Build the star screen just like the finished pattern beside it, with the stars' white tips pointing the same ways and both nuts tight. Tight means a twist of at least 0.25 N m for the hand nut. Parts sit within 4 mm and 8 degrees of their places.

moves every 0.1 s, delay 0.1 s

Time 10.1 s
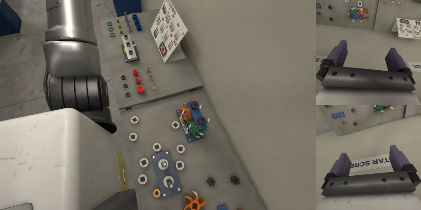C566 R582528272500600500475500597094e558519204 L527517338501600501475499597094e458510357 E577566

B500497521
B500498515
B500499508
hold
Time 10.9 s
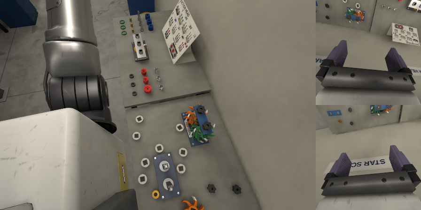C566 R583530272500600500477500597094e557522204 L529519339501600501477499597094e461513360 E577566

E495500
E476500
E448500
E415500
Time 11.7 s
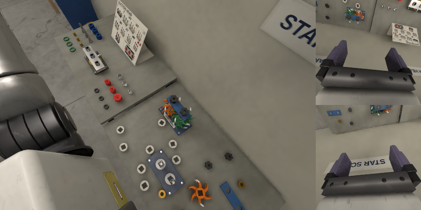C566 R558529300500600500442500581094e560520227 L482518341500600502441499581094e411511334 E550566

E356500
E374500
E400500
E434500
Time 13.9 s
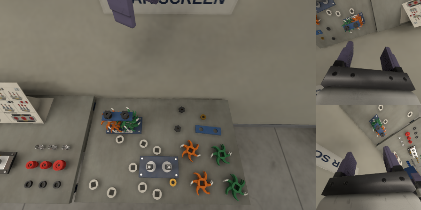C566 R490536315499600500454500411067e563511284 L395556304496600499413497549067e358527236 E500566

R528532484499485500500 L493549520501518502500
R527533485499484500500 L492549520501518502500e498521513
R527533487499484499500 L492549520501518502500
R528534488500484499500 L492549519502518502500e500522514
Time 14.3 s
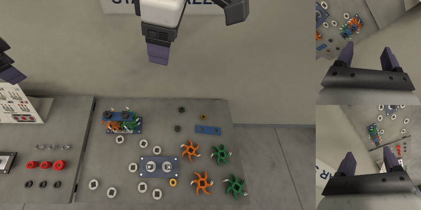C566 R502550308499600500476500403067e580519286 L392577313493600501430494571067e357535241 E500566

R528534489500484499500 L492547519502517502500e500523513
R528535491500485499500 L492547518502517502500e501520512
R527536493500485499500 L493547517503518502500e502516511
R527536493500484498500 L493546516504518502500e502513509
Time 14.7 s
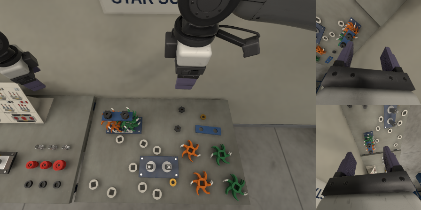C566 R514566303500600500501500400067e594529286 L388599321490599505452491587067e357544247 E500566

R527536494501484498500 L493545516504517502500
R526538496502484498500 L493544515504517502500
R526539496502485498500e524522491 L494544513504518502500e502522508
R526539496502485498500e525522489 L494543512504518501500
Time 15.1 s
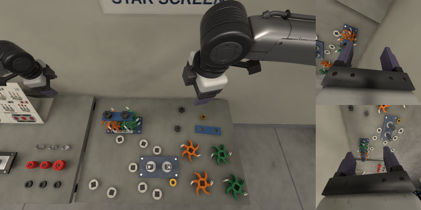C566 R526582300502600502525502403067e605540283 L385619328490599512478486596067e358551251 E500566

R526539497503485498500e524528489 L495543510505517501500
R524539497504485499500 L496541508506517501500
R523539497504485499500 L496541505505517500500
R523540497504485499500 L496541503505517500500
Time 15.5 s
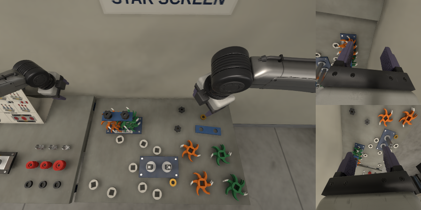C566 R537600299503600508547505412067e616551278 L383639332493597521505479598067e359560254 E500566

R522541497505485499500 L496539501506517500500
R521541496506486499500 L497538497507517500500
R520541495506486500500 L498537494507517500500
R519541493507486500500 L500536490507516500500
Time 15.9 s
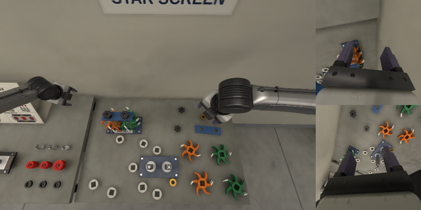C566 R547618297502599516566510426067e625562271 L382657332499595530531471591067e359568254 E500566

R518541492508486500500 L501535486508516501500e496519489
R517541490508486501500 L502533480509516501500
R516541488508487501500e514517476 L504532475509516501500
R514541487509487501500e512516477 L505530469510515502500
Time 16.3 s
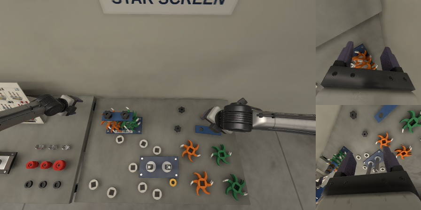C566 R554636294497596527580518444067e633571260 L382672326507591541553462576067e358576250 E500566

R511540486510488501500 L506529465511513503500
R509536484510490501500 L507525463510511504500
R507532484509491500500 L507521464510510505500
R506530484509492500500 L507517466510509505500
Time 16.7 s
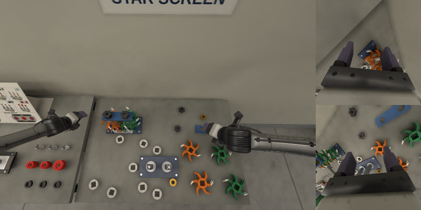C566 R560654287490592539589526462067e638579250 L385685311513585552568455557067e354585239 E500566

R505529482509492500500 L507515463509507505500
R505529479510492500500 L508514461509507506500
R504530476512493499500 L508515458510507508500
R502531472513494498500 L508515454511506509500
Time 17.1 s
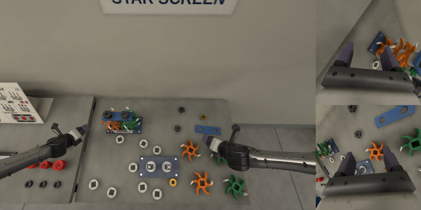C566 R562667279484585550593530478067e640587243 L389692295513578561578454542067e353593224 E500566

R500530469513494497500 L509514451511505510500
R500529468514495496500e492528491 L511513450511504510500
R499527467514496494500 L512511451510503511500
R497525465514497493500 L511511451509502512500
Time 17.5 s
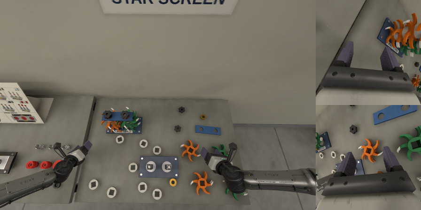C566 R563681265483575564595529492067e638598237 L393698273507568573587461529067e353599213 E500566

R496524464514499493500 L511510450509501513500e508519486
R497522464514500492500 L512509450508501514500
R496520464513501490500 L512509451507500514500
R495519463512502490500 L511509451507499514500
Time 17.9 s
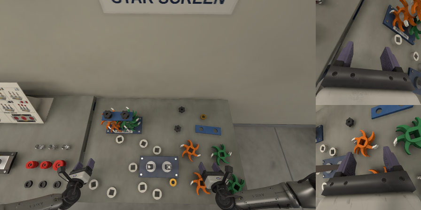C566 R562691249489561579598519500067e631614232 L398702251496558581594475522067e357607206 E500566

R495516465510502490500 L510508454506499513500
R496513471508503491500e481526477 L509506460504498512500
R497509479506503493500e486518479 L507504471503498509500
R498506485504502495500 L505504480502499507500
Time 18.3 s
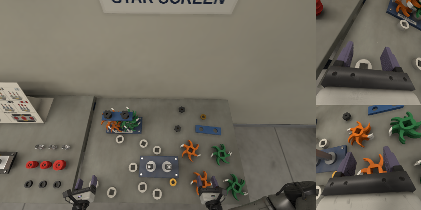C566 R560699235499548587600504498067e621629223 L403705231484549586597493523067e363617197 E500566

R499503493502501497500 L502502490
L500500497
L500500500
hold
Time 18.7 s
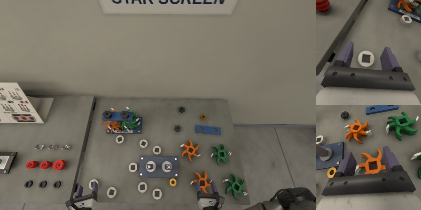C566 R559701230503545589600499497067e618632219 L404706225480546586597499523067e366620194 E500566

hold
hold
L500508503500501500500
L501516504
L502522504500502500500
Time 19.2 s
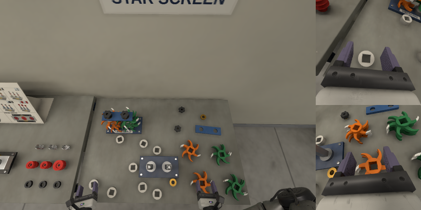C566 R559701230503545589600499497067e618632219 L404708226480546586597499523067e366620194 E500566

L501524503
L500520501
L500514500
L500507500500500500500
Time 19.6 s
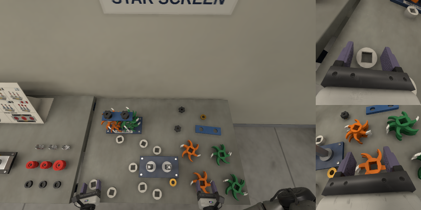C566 R559701230503545589600499497067e618632219 L404718227482546587598499521067e372627194 E500566

L500502500
hold
hold
L500500500500500500477
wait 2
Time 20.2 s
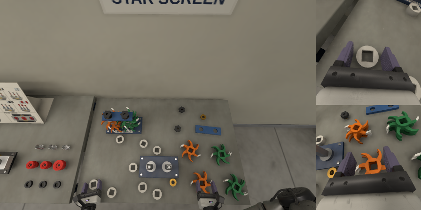C566 R559701230503545589600499497067e618632219 L404719227482546587598498521067e373628194 E500566

hold
hold
hold
L501493500
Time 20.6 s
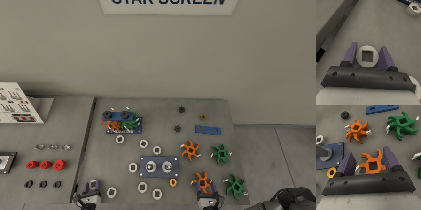C566 R559701230503545589600499497067e618632219 L404719227482546587598498521051e373628194 E500566

L503481500500500500492e489489504
L511471502500501500500
L525467506500502500500
L537466509500503500500
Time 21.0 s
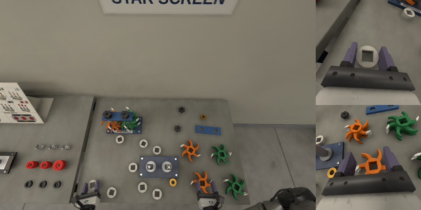C566 R559701230503545589600499497067e618632219 L407712227482546587598499521051e369624195 E500566

L543467510501504500500
L544468511501504500500
L545469511501503500500
L545469511501503500500e510512504
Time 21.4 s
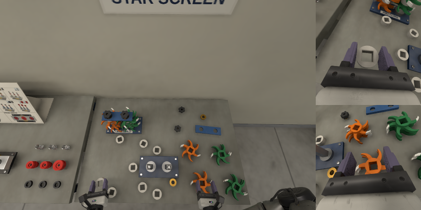C566 R559701230503545589600499497067e618632219 L424697231487547587599499516051e368623195 E500566

L545469510501504500500e512514505
L545469510500504500500e515516503
L544470510500503500500e518517502
L543470510501503499500e521519503
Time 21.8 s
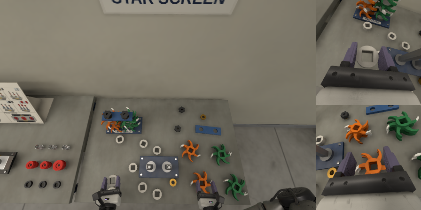C566 R559700230503545589600499497067e618632219 L444683236491547588599499511051e374629197 E500566

L544470509501504499500
L544471509500504500500
L546473510500503500500
L548477512501503500500
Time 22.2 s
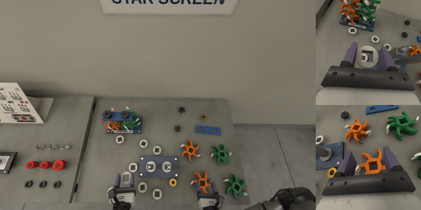C566 R559700230503545589600499497067e618632219 L464670240496546588600499506051e385638198 E500566

L550482512500504500500e544525510
L551489511500504500500e547523512
L551495511500503500500e548519511
L551501510500503499500e547515509
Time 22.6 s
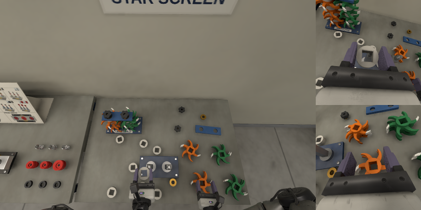C566 R559700230503545589600499496067e618632219 L485662246500546589600499501051e404650201 E500566

L550505510500504499500e545512509
L542505509e537509508
L530504507500502500500
L517503504
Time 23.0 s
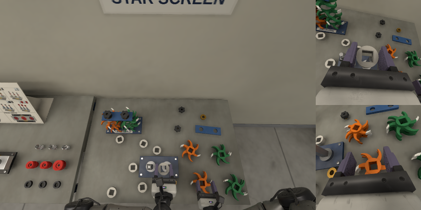C566 R559701230503545589600499496067e618632219 L507663250504546589600499496051e424655205 E500566

L506501501
hold
hold
hold
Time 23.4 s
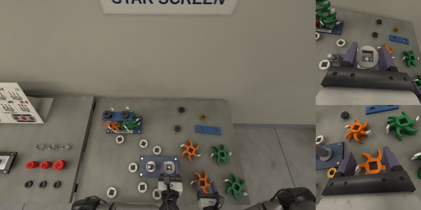C566 R559701230503545589600499497067e618632219 L511664251505546589600499495051e428656206 E500566

R501504500 L500511500500501500500
R501508499 L500522500
R501511499 L500525500
R502513499 L500525499
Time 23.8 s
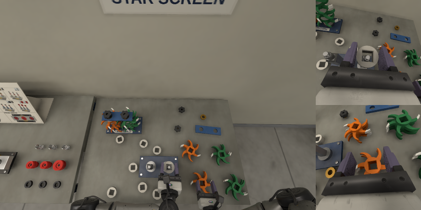C566 R559703230503545589600499497067e618633219 L511670251506546589600499494051e428656206 E500566

R502515499499501500500 L500529500
R501516499 L500533500
R500514500 L499539500
R500512500 L499544500e505501503
